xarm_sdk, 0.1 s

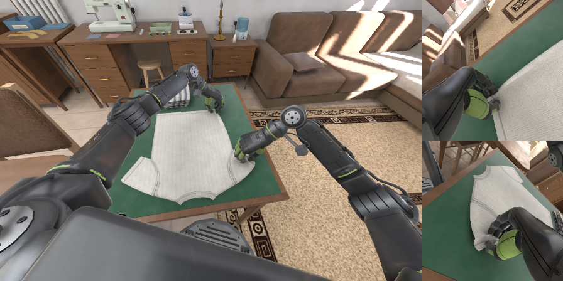R 402 -34 765, 0 0 -100, -40 92 0, 14, tips 16 34 122, 21 63 124, 4 64 124, -12 61 122, -28 63 109. L 647 156 765, 1 -1 -100, -42 91 -1, 14, tips 16 -34 123, 21 -62 125, 4 -64 124, -12 -60 122, -28 -62 109. Base. Head 14 52. Camera 95 41 1244, 60 14 -79, 24 -97 2
right.set_servo_cartesian([402.2, -34.2, 764.7, 179.9, 0.0, -156.2])
right.set_gripper_position(126)
right.move_thumb(16.1, 34.0, 122.2)
right.move_index(20.9, 62.9, 124.2)
right.move_middle(4.0, 63.5, 123.9)
right.move_ring(-12.4, 61.5, 121.8)
right.move_little(-27.7, 63.1, 109.3)
left.set_servo_cartesian([646.8, 155.5, 764.8, -179.5, 0.4, -154.9])
left.set_gripper_position(123)
left.move_thumb(15.7, -34.4, 122.6)
left.move_index(20.9, -62.3, 124.6)
left.move_middle(4.2, -64.4, 124.4)
left.move_ring(-12.4, -60.5, 121.7)
left.move_little(-27.8, -62.5, 109.3)
base.move(0.0, 0.0, 0.0)
head.move(14.0, 52.0)

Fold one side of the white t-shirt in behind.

right.set_servo_cartesian([401.6, -34.1, 762.7, 179.8, -0.2, -156.2])
right.set_gripper_position(92)
right.move_thumb(16.1, 35.7, 122.1)
right.move_index(20.9, 61.3, 124.0)
right.move_middle(4.0, 62.7, 124.0)
right.move_ring(-12.4, 59.7, 121.8)
right.move_little(-27.7, 62.5, 109.3)
left.set_servo_cartesian([646.1, 156.4, 762.2, -179.6, 0.3, -154.9])
left.set_gripper_position(109)
left.move_thumb(15.7, -36.5, 122.8)
left.move_index(20.9, -60.3, 124.6)
left.move_middle(4.2, -62.8, 124.4)
left.move_ring(-12.4, -60.3, 121.7)
left.move_little(-27.8, -62.3, 109.4)
base.move(-0.2, 0.0, 0.0)
